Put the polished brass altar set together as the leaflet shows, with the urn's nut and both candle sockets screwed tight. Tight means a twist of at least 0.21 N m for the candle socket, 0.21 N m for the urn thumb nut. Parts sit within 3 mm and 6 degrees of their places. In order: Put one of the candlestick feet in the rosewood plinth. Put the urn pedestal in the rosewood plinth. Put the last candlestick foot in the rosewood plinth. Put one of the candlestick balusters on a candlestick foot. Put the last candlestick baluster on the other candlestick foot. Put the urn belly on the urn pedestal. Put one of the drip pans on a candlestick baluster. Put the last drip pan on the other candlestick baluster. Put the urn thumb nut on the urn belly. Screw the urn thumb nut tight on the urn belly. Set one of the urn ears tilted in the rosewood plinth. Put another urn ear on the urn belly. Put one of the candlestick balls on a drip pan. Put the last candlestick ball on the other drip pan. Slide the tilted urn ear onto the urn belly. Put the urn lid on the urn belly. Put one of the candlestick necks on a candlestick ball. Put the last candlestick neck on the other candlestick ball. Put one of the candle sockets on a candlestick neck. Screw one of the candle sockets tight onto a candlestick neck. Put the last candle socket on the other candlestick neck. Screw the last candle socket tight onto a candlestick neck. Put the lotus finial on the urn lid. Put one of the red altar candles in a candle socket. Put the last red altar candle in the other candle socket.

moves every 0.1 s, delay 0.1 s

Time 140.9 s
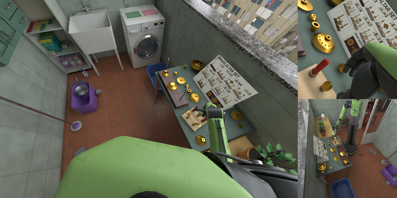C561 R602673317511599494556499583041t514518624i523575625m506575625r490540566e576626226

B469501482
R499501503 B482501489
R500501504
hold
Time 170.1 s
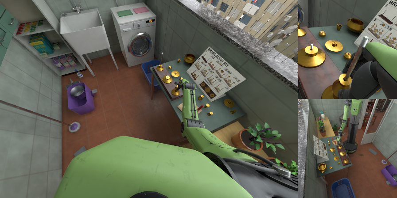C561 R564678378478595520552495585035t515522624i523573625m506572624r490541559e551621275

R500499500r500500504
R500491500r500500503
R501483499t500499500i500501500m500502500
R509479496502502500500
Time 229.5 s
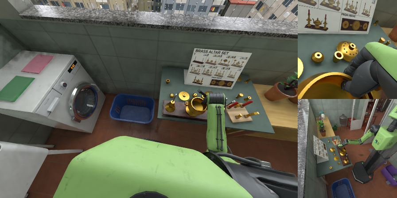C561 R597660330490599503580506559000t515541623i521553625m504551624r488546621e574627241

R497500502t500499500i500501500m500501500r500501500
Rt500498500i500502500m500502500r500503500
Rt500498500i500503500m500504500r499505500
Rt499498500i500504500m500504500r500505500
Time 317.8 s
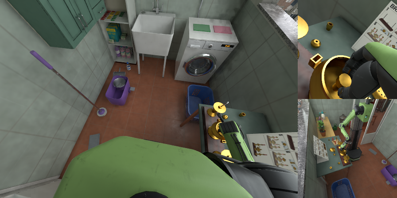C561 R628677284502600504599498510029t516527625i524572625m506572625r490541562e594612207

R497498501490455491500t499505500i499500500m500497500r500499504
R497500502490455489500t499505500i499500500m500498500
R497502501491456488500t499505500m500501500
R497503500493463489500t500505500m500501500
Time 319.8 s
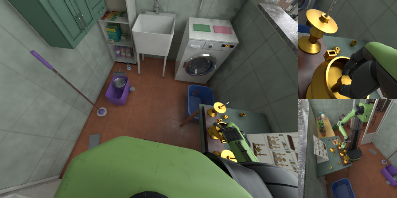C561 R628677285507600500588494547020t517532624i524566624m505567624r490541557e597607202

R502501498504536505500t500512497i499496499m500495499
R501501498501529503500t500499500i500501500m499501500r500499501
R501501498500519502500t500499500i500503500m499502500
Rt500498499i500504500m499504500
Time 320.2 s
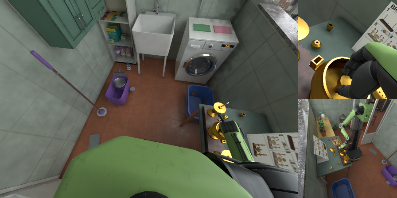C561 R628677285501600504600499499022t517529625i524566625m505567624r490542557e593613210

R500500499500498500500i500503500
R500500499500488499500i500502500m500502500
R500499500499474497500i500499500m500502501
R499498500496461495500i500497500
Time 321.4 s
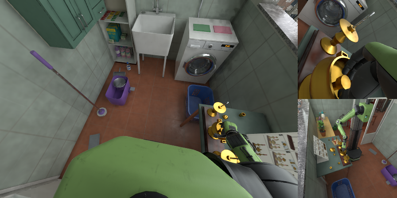C561 R628677285528596496541492591028t515525624i524570626m506567626r490540566e601600198

R500500500502511504500t503532489i498483495m499486493r500500497
R501499500503521507500t505541481i497479492m499480490
R502499500505530509500t504532487i498485495m499483493r500500497
R502499500507536510500t503527490i498486496m500485494r500500497
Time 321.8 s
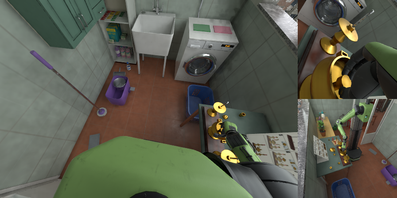C561 R628677285524597495551492586021t515529623i524566625m505566625r490540564e600601199

R502499500509539511500
R502499499510539510500r500500497
R502499499509540508500t503529488i498485495m500484493r500500497
R501500499507540506500t502524491i498488496m500487495r500500498
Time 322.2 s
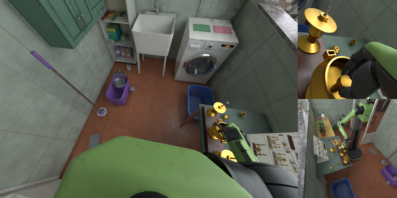C561 R628677285507600499589494546021t515529624i524566625m505566624r490540561e596607203

R500500499504535505500t500509498i499496499m500496499r500500501
R500500499502527503500t500499500i500501500m500501501r500500502
R500500499500517502500t500498500i500502500m500503501
Rt500498500i500504500m500504501
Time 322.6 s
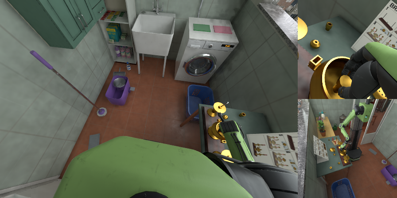C561 R628677285501600505600499498023t516528624i524566625m505566624r490540560e592613210

R499500500500497500500m500503500
R500499500500488499500t500499500m500501500
R500498500499473497500i500499500
R499498500496461495500t500498500i500499500r500500502
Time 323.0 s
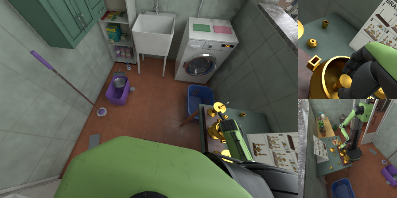C561 R628677285501600504600499498029t516526624i524570625m505569625r490540561e592613210

R497498500493455493500
R497498501490454491500t499503500i500496500m501497500r500500505
R497500501489455489500i500495500m501496500
R497502501490457488500i500501500
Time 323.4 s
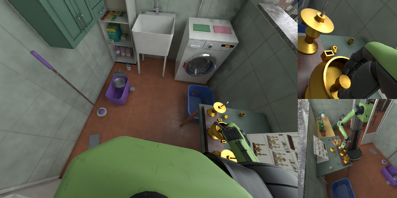C561 R628676285510599497582493556029t515525624i524569625m505569625r490540563e598605202

R497503500493463489500t500503501i500502500
R498503500496471492500t501514497i499491498m500494498r500500499
R499502500498485496500t503529489i498483495m500487495r500500497
R500502500500498500500t504532486i498482494m499485493
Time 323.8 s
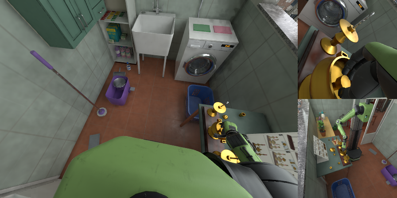C561 R628677285528596496540492591024t515528625i524568625m506566625r490540566e601599198

R501501501501511504500t504535484i497482494m499483493r500500497
R501501501503521507500t505538481i497481493m499482492r500500497
R502501501505531510500t505539480i497480493m500482492
R503501500508537511500r500500497
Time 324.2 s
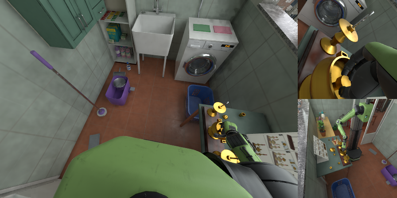C561 R628677285524597495550492586020t515530624i524565625m505564624r490540562e601601199

R503501500509540511500r500501497
R502501499510541510500
R501501499509542509500
R501502499508541507500t504531487i496486495m500487495r500500499
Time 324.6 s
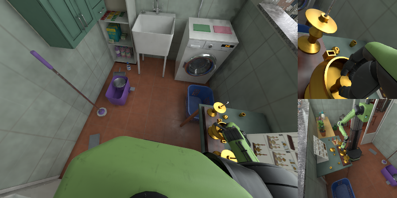C561 R628677285508600499588494547020t515529624i525564625m506564624r490541558e597606203

R500502499504536505500t501512497i498495499m500495499
R499501500502528504500t500499500i500501500m500501501r500500501
R499501500500518502500t500498500i501502500m500502501
Rt500498499i501503499m500503500r500500501
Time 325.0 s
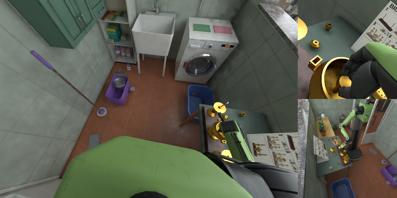C561 R629677285501600504600499498022t515527624i525565625m506565624r490541558e593613210

R499501499500497500500t500497500i500504500m500503500
R499500500500488499500t500497500m500503500
R499499500499473497500m500501500
R499498501496461495500t500498500r500500501
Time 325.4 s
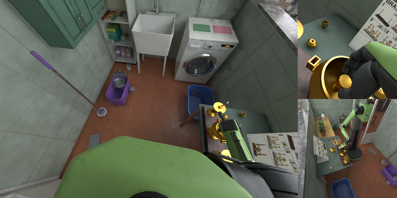C561 R628677285501600504600499499029t514524624i526569625m506569624r490541559e592613210

R498498500493455493500i499500500m500499500r500499504
R497498501490455491500t501504500i498495500m501498501r500499507
R497500501489455489500m501497501
R497502501490456488500i499497500m500497501
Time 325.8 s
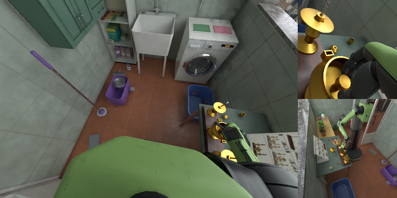C561 R628676285510599497583493556030t514523624i525569625m506569624r490540562e598605202

R498503500493463489500t500504500i500501499m500496500
R498503499496471491500t500499500i500498499m499500500
R498502500498483495500t501515496i499490498m500493498r500500499
R499501500t503529489i498483495m500487494r500500497
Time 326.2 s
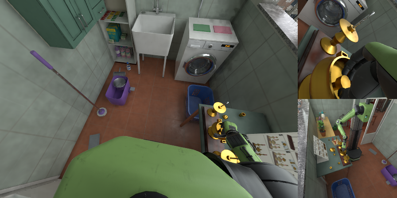C561 R628677285528596496540492591025t515526624i524567625m506566625r490540566e601600198

Rt505542480i497478492m500480490
Rt505541480r500500497
Rt505541480i496479492m499481491r500500497
R499501500500502501500
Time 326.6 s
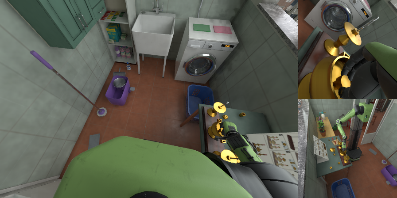C561 R628677285530595497535492593020t515529624i525564625m507564624r490540563e601599198

R499501500501505502500r500500497
R500501500502513504500
R501500500503521507500i496479492m498481492r500501497
R502500500505530509500
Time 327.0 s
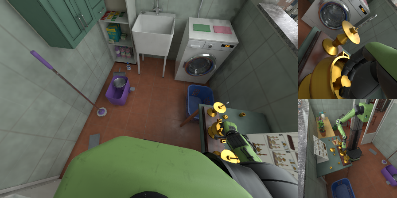C561 R628677285527596496543491590020t514528624i525564625m507564624r490540559e601600198

R502500500507536511500t506538482i496480493m499483493r500501498
R502500499509539511500t505532487i497484495m500486495r500501498
R502501499510540510500t506534485i496483493m500485494
R501501499509541508500t506538482i496480492m499483493r500501499
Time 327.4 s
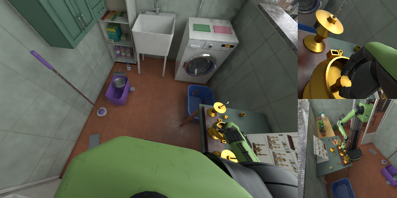C561 R628677285511599497581493559021t514529624i525564626m506565624r490542557e598605201

R501501499507540507500t504527490i497486495m499488496
R500501499504534505500t501510498i500495499m500496499
R500501500501527503500t500499500i501501500m501501500r500499501
R499501500500517502500t500498500i501502500m501502500
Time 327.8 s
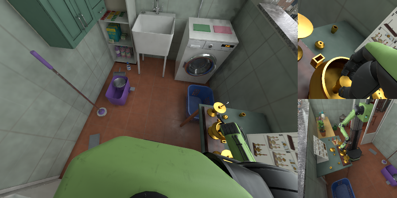C561 R629677285502600504600498507021t515528624i524564626m506564624r490543556e593612208

R499501500500508501500t500498499i500504500m500504500
R500500500500497500500t500496500i500504500m500504500
R500499500500488499500t500496500i499504500m500505501r500499504
R499498500499473497500t501498501i499502500m500505501r500499505
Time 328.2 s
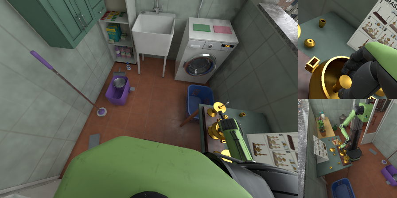C561 R628677285500600504600500493028t514525624i525568626m506568624r490542557e592614212

R498498500496461495500t501500500m500505501r500499506
R498498500493455493500m500501500r500500506
R497499501490454491500t500505500i499494500m500496500r500500505
R497500502489455489500
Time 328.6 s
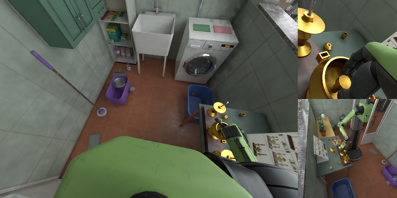C561 R628676285506600500591494541033t515523624i524570626m506573625r490540563e596607203

R497502501490457488500i500494499m500495500
R498503500493463489500t500504500i500499499m500495500
R499503499496471491500t500499500m500495500
R499502499498485496500m500495500
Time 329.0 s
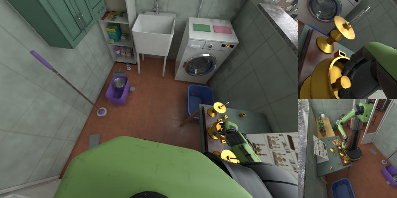C561 R628677285525597495549492587025t515526625i524566625m506567625r490540566e600601199

R500501500500499500500t500510498i499495499m500497499r500500499
R501501500502511504500t502527491i498487496m499489495r500500497
R501501500503520507500t505541482i497480493m499482491
R502500500505530509500t506543479i497479492m499481490r500500497
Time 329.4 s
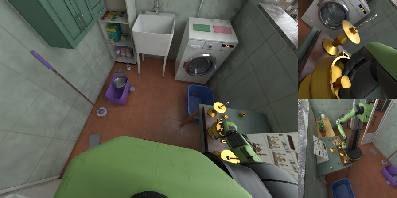C561 R628677285527596496543491590023t515527624i524565625m506565625r490540565e601600198

R502500500507536511500i497478492m499480490r500500497
R502500500509539511500m499480491
R502500499510540510500r500500497
R502500499509541508500r500500497
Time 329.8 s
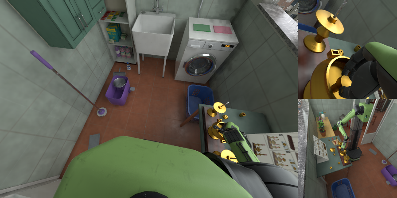C561 R628677285511599497581493559020t515529624i523565625m504565624r490540561e598605202

R502500499507540506500t504532486i498483494m501485494r500500498
R501500499504534505500t501512497i499494498m501495498r500500501
R500500500501527503500t500499500i499501500m500501500r500500502
R500500500500517502500t500498500i499502500m500503500
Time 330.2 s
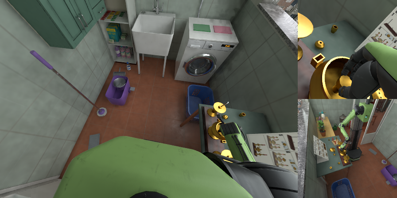C561 R628677285501600504600498507021t515528624i524565625m504564624r490540559e593612208

R500500500500507501500t500498500i499504500m499504501
R500500499500497500500t500497500i500504500m500504501
R499500500500488499500
R499499500499473497500i500501500m500504500
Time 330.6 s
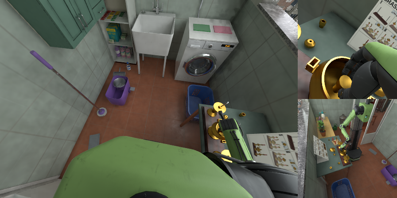C561 R628677285500600504600500493027t514525624i523569625m504567624r490541561e592614212

R499499500496461495500i500499500
R498498500493455493500t501499500m500501500
R497498501490454491500t501505500i500496500m502497501r500500505
R497500502489455489500t501506500i500495500
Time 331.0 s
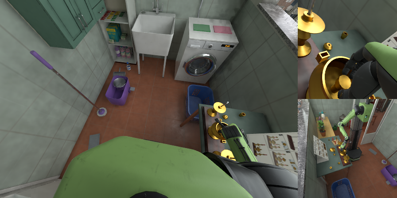C561 R628677285506600500591494541031t514524624i523569625m504571625r490541561e596607203

R497502501490457488500i500495500m502496500
R498503500493463489500t499500500i500501500m501495500
R499503499496471491500t499500500m500495500
R499503499498485496500t500509498i500494499m500497499
